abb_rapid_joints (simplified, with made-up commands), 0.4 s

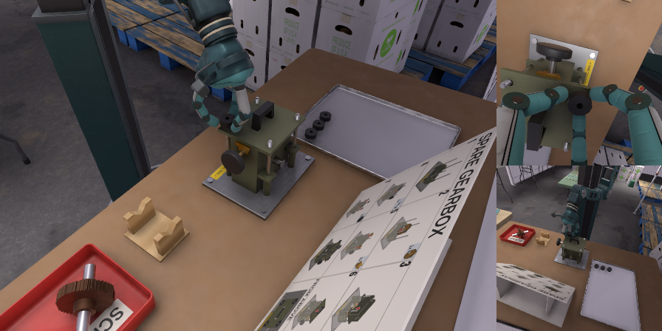R joints 76 1 106 9 -68 167, 187 -360 166, 0 -1 -100, -46 89 -1, 33, tips 0 -25 151, 21 12 151, -22 13 152. Torso joints 817. Base. Camera 120 -893 571, 14 69 -70, 98 -19 1
MoveAbsJ [75.8,1.5,106.0,8.9,-67.9,166.7], v10, fine, tool0;
g_MoveTo 33.3;
Set_thumb [0.0,-25.3,151.0];
Set_index [21.2,12.2,151.2];
Set_middle [-21.7,12.6,151.6];
Set_torso [816.6];
Set_base [0.0,0.0,0.0];

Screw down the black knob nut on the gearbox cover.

MoveAbsJ [76.1,1.8,106.1,9.9,-69.1,165.6], v10, fine, tool0;
g_MoveTo 46.4;
Set_thumb [0.0,-30.0,151.4];
Set_index [27.1,15.9,152.6];
Set_middle [-27.7,16.0,151.8];
